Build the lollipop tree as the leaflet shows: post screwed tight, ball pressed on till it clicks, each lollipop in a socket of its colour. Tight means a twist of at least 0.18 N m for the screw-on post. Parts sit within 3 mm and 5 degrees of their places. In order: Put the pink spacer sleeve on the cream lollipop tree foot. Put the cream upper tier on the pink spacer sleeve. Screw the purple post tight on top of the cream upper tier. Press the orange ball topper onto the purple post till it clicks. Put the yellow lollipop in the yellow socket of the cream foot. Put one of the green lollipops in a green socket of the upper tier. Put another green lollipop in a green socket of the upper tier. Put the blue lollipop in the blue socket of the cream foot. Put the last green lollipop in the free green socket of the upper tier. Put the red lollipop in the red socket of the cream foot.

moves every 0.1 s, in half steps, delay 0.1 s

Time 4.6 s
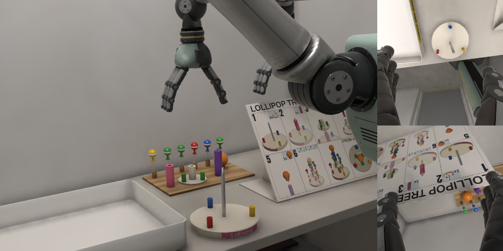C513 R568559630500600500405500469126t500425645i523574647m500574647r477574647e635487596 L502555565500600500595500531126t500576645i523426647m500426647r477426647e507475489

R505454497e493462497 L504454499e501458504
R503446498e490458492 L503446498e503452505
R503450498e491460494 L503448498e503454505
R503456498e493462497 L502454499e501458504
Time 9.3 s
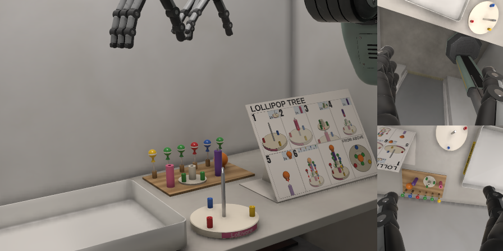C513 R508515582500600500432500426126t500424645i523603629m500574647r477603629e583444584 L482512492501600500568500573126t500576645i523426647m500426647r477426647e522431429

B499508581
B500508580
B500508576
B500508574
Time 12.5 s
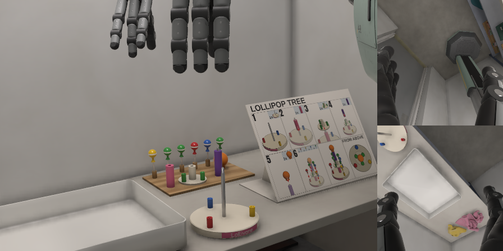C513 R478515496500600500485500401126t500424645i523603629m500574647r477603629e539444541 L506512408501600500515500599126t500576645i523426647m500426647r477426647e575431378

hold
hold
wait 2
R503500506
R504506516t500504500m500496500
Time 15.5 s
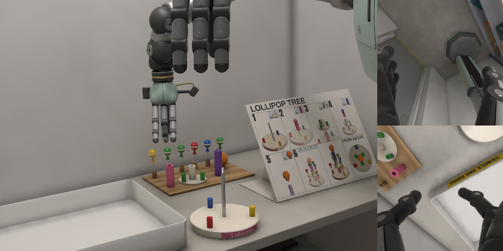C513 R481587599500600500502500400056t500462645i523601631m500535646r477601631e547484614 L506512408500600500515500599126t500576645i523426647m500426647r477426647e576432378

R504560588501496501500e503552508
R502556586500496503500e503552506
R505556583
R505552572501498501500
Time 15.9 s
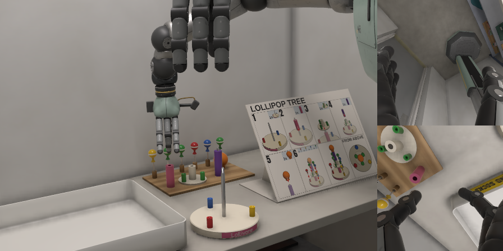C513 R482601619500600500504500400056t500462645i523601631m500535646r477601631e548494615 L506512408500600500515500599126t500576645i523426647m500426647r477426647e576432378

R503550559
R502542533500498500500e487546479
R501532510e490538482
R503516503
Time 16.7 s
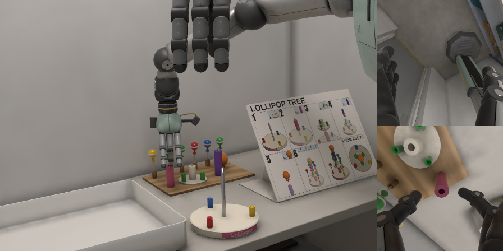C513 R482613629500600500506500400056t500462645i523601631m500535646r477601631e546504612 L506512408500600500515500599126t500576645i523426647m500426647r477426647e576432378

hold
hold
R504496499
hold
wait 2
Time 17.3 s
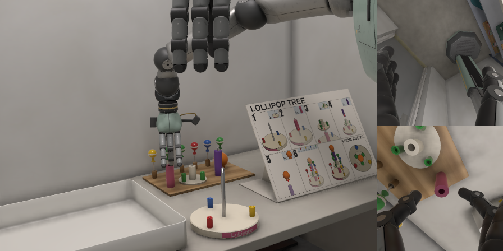C513 R482612629500600500506500400056t500462645i523601631m500535646r477601631e546503612 L506512408501600500515500599126t500576645i523426647m500426647r477426647e576432378

R500510497t500503500i500502498m500497500r500502498
R499522496t500507500m500493500
R499526496t500510500m500490500
R499524499t500512500m500489500
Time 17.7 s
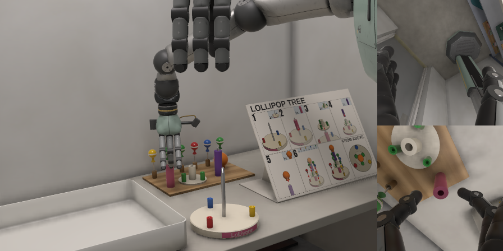C513 R482616629500600500506500400048t500465645i523600631m500531646r477600631e544507610 L506512408500600500515500599126t500576645i523426647m500426647r477426647e576432378

R500520497t500512500m500488500
R501514499t500506500m500496500
R503508500t500508498i500501499m500488497r500501499
Rt500501500i500502498m500499500r500502498
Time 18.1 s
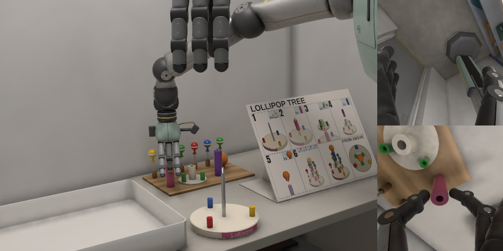C513 R481620629500600500506500400027t500476645i523600631m500521646r477600631e543510608 L506512408500600500515500599126t500576645i523426647m500426647r477426647e576432378

Rt500504500m500498500
Rt500507498i500502498m500491497r500502498
R503496500t500517493i500499500m500474488r500499500
R504490499t500525488i500496503m500462478r500496503
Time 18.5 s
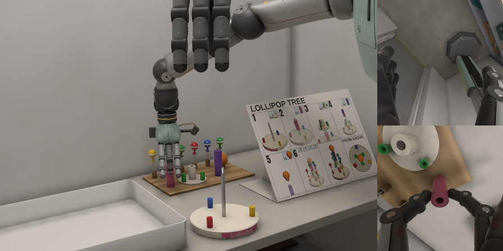C513 R481620629500600500506500400020t500480644i523599632m500517646r477599632e543510608 L506512408500600500515500599126t500576645i523426647m500426647r477426647e576432378

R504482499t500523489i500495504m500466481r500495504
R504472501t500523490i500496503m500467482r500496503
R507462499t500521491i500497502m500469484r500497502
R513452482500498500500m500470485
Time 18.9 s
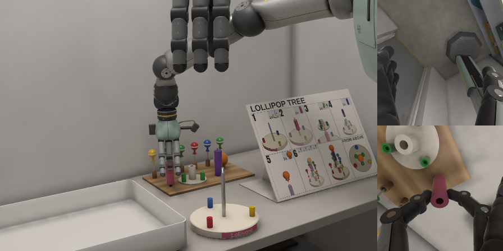C513 R481616629500600500506500400017t500481644i523591639m500516645r477591639e545506611 L506512408501600500515500599126t500576645i523426647m500426647r477426647e576432378

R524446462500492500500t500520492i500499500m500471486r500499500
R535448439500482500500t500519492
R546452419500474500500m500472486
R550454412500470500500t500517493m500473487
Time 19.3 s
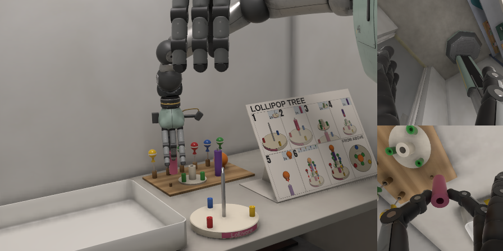C513 R486605619499600500515500401018t500481644i523585643m500516646r477585643e553496620 L506512408501600500515500599126t500576645i523426647m500426647r477426647e576432378

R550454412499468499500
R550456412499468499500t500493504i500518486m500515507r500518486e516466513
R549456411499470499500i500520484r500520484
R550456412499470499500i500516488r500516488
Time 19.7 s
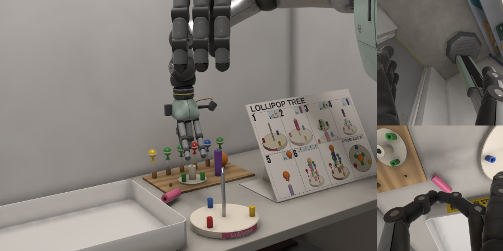C513 R497595599499600500539501408002t500487642i523590639m500507643r477590639e558488624 L506511408500600500515500599126t500576645i523426647m500426647r477426647e575431378

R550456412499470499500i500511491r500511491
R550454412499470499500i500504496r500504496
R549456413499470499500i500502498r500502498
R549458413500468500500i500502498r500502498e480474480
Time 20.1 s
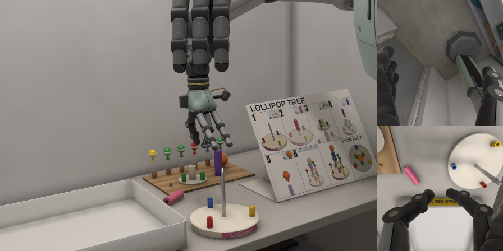C513 R508586580499600500559500419017t500482645i523601631m500517647r477601631e558484624 L506512408501600500515500599126t500576645i523426647m500426647r477426647e575431378

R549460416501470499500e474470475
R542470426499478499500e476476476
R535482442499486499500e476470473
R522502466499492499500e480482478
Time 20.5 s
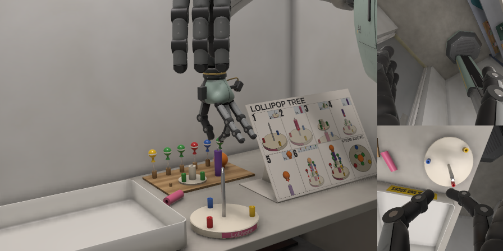C513 R517578562499600500573501432017t500482645i523601631m500517647r477601631e553478618 L506512408501600500515500599126t500576645i523426647m500426647r477426647e575431378

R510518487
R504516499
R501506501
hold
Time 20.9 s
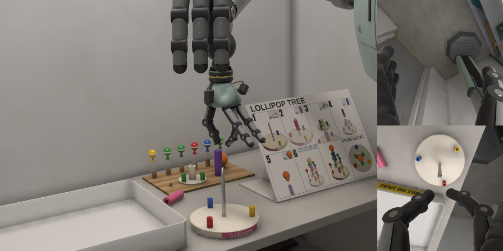C513 R519581559500600500575500434017t500482645i523601631m500517647r477601631e552478617 L506512408501600500515500599126t500576645i523426647m500426647r477426647e575431378

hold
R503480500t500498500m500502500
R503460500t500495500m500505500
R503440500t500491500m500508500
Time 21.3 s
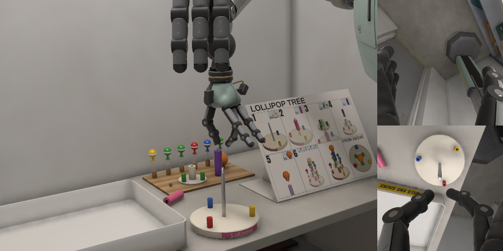C513 R518578559500600499575500434019t500481645i523601631m500518647r477601631e553476618 L506512408501600500515500599126t500576645i523426647m500426647r477426647e575431378

R497432506t500489500m500510500e513450493
R479464521501500499500t500488500m500511500e506456489
R459508539504498496500t500492500e491488489
R449548548504494493500e474518483
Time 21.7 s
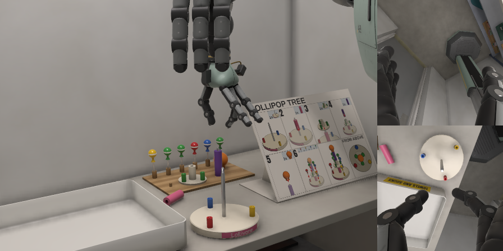C513 R515569562500600500575500434042t500470645i523601630m500529647r477601630e554469616 L507512408500600500515500599126t500576645i523426647m500426647r477426647e575432378

R445570550506494491500e463534478
R445578550506494491500e459550476
R448580550507494493500
R451578547507494493500
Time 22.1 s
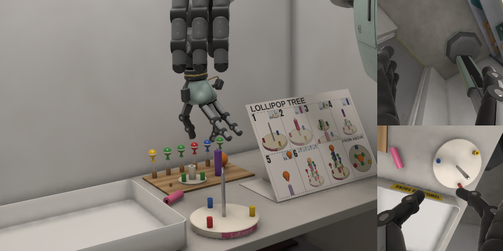C513 R503584573508600504578497437047t500467645i523601630m500532647r477601630e546478611 L506512408501600500515500599126t500576645i523426647m500426647r477426647e575431378

R451578544507492493500
R448578544508492494500
R447578546508494494500
R447576546507494493500e460582435
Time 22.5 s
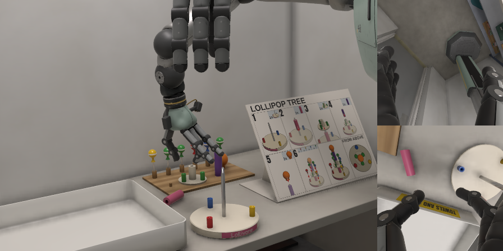C513 R491602584514599510581495441047t500467645i523601630m500532647r477601630e536490600 L506512408500600500515500599126t500576645i523426647m500426647r477426647e575431378

R451578547507494493500e461596425
R459572541507494496500
R466562534506496497500
R485546521503498500500
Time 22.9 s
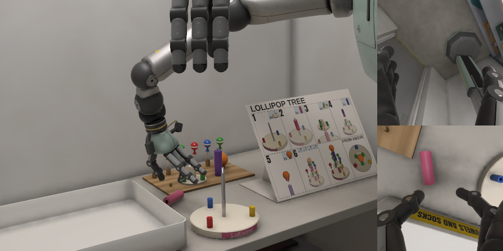C513 R481619594519597515583492445047t500467645i523601630m500532647r477601630e529509583 L506512408501600500515500599126t500576645i523426647m500426647r477426647e576431378

R499534510
R504518507
hold
hold
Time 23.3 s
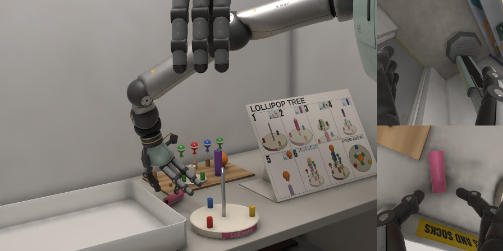C513 R479625596519597516583493445047t500467645i523601630m500532647r477601630e529514579 L506512408500600500515500599126t500576645i523426647m500426647r477426647e576431378

hold
hold
hold
R507498501
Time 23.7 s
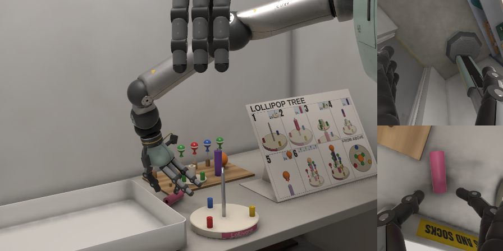C513 R479625596519597516583493445047t500467645i523601630m500532647r477601630e529514579 L506512408501600500515500599126t500576645i523426647m500426647r477426647e576431378

hold
hold
hold
hold
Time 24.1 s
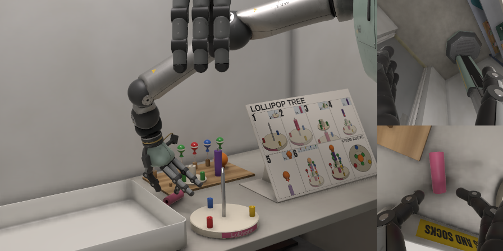C513 R480625596519597516583493445047t500467645i523601630m500532647r477601630e529514580 L506512408500600500515500599126t500576645i523426647m500426647r477426647e576431378

R506512503t500504500i500501499m500496500r500501499
R509524506500498500500t500505500m500495500
R510528504t500505500m500495500
R509524506t500508498i500501499m500489497r500501499e505536477
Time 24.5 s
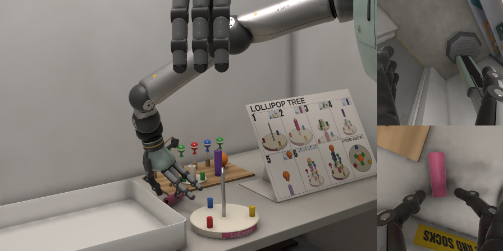C513 R480629597519597516584493446040t500470645i523601631m500528647r477601631e529518578 L506512408501600500515500599126t500576645i523426647m500426647r477426647e576431378

R509520506t500502500i500502498m500499500r500502498
R507514504i500503497m500501500r500503497
R507506501m500503501
hold
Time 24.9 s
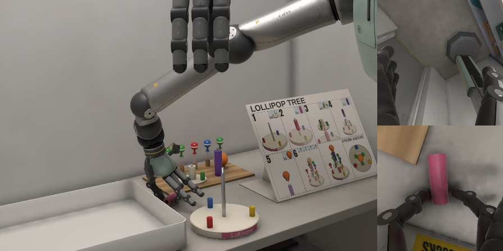C513 R481633597519597516584493446035t500473645i523600631m500525646r477600631e530523575 L506512408501600500515500599126t500576645i523426647m500426647r477426647e576431378

hold
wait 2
R506500503
hold
Rt500499500
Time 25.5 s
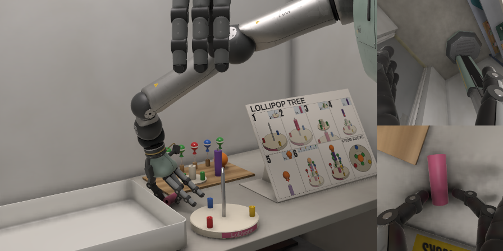C513 R481633597518597516584493446035t500473645i523600631m500526646r477600631e530523575 L506512408500600500515500599126t500576645i523426647m500426647r477426647e576431378

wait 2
R507500501500498500500t500503500i500502498m500497500r500503498
Rt500504500m500496500
Rt500504500m500496500
Rt500504500i500503497m500496500
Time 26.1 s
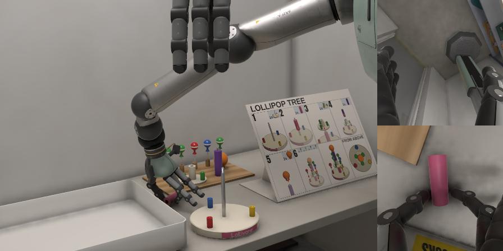C513 R481633598518597517584494447029t500475645i523599632m500522646r477602630e530522576 L506512408501600500515500599126t500576645i523426647m500426647r477426647e575431378

Rt500504500m500496500
Rt500504500m500496500
Rt500504500m500497500
R506498500t500507498i500503498m500489496r500498501
R506490500500502500500t500517493i500500499m500474488r500494505
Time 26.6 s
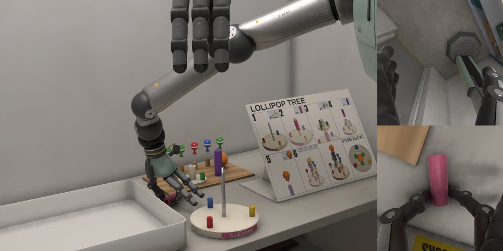C513 R481633598518597517584493446022t500479645i523599632m500519647r477602629e530522576 L506512408501600500515500599126t500576645i523426647m500426647r477426647e576431378

R507478501t500521491i500496503m500468484r500494505e500490511
R510460501t500515494i500494505m500478490r500494505e500472534
R513448498t500508497i500494505m500488495r500494505e502458547
R511448500i500493505m500489496r500493505
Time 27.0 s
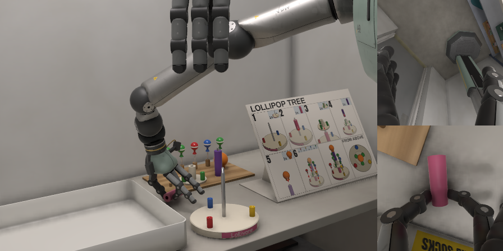C513 R482628597518597517584494446018t500480644i523596635m500516645r477596635e531515584 L506512408501600500515500599126t500576645i523426647m500426647r477426647e576431378

R511460500i500493505r500493504
R508476500i500493504r500493504
Ri500494503r500493504
Ri500496502r500493504
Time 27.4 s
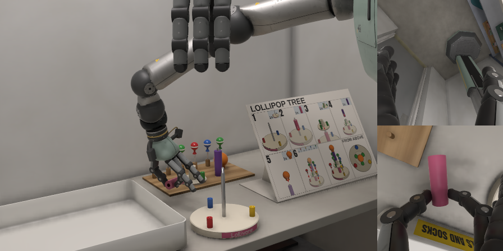C513 R483621597518597517584494446019t500480644i523587641m500517646r477587640e532511589 L506512408500600500515500599126t500576645i523426647m500426647r477426647e575431378

Ri500495503r500493504
Ri500494503r500493503
hold
R503494500
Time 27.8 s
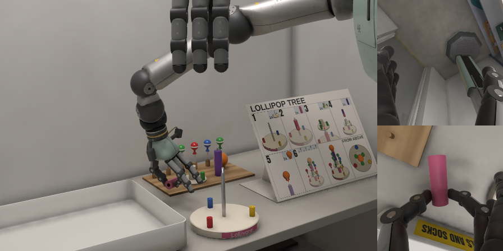C513 R483621597518597517584493446019t500480644i523581644m500517646r477579645e532511589 L506512408501600500515500599126t500576645i523426647m500426647r477426647e576431378

R503488500
R503478500i500498500
R504468501
R508458497497498500500
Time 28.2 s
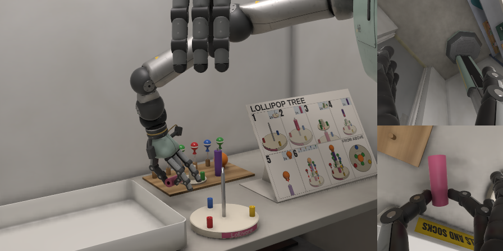C513 R483618597518597517584493446019t500480644i523578645m500517646r477577645e532508591 L506512408501600500515500599126t500576645i523426647m500426647r477426647e576431378

R515450490494496503500
R522454483489492506500
R525466480480486511500
R527474481475480514500
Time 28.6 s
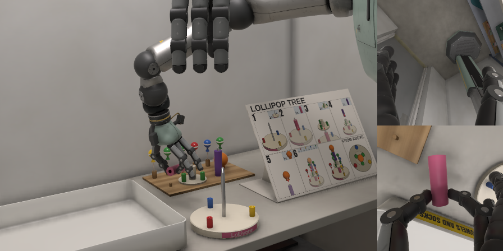C513 R486608594514598511587493450019t500480644i523577645m500517646r477577645e539500604 L506512408501600500515500599126t500576645i523426647m500426647r477426647e576431378

R527474481472480514500t500509497m500486495
R527476479470480513500t500511496m500483493r500501500
R527478479470478513500t500513495m500480492
R525478480469478512500t500515494m500477490
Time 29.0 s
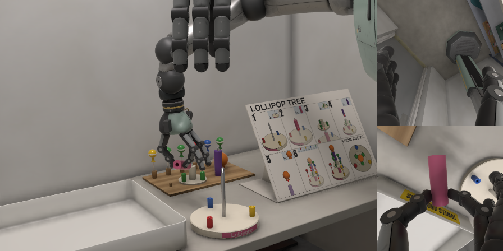C513 R491603589503600492594495466019t500480644i523577645m500517646r477578645e552497619 L506512408501600500515500599126t500576645i523426647m500426647r477426647e575431378

R525478480469480509500t500517493m500475488
R525478480469480509500t500519492m500473487
R525478480468480507500t500516493m500476489r500499500
R525478480469480506500t500514495i500500501m500479491
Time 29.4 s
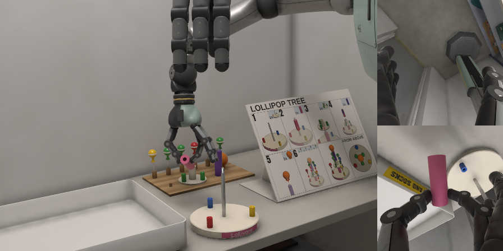C513 R496599584499595470598496483018t500481644i523577645m500516646r477578645e562497627 L506512408501600500515500599126t500576645i523426647m500426647r477426647e575431378

R525478480470478504500t500512495m500482492
R525478480469478503500t500507498i500499501m500490497
R522478480467480502500i500499500m500488496
R522478480466480500500m500489496
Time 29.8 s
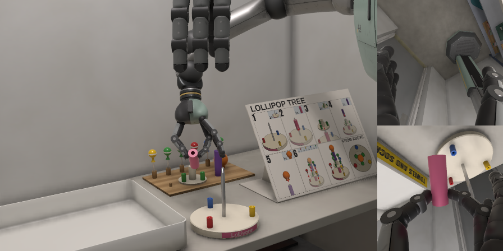C513 R501594579502586448600497500019t500480644i523577646m500517646r477577645e567498629 L506512408501600500515500599126t500576645i523426647m500426647r477426647e575431378

R522478480467480499500
R524480479469480497500i500501500
R522480477469478497500
R522480477470478496500
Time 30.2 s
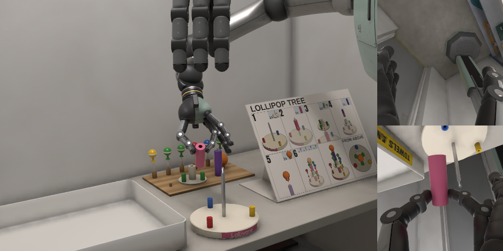C513 R506589574512571430599498516019t500480644i523577645m500517646r477577645e565500628 L506512408500600500515500599126t500576645i523426647m500426647r477426647e575431378

R524480476469480495500
R524480476469480492500
R522480477469478492500
R521480476470478490500t500508497m500488495
